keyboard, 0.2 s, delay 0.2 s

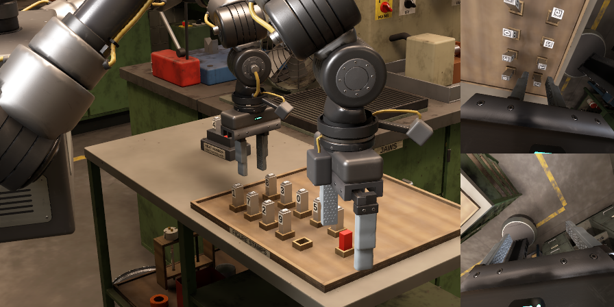R 125 420 812, 0 100 0, 20 0 -98, 110. L 23 544 1363, 0 100 1, -82 0 -57, 35. Camera 1510, -1 35 94, 100 4 0

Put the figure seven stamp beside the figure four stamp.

L> f10 s1
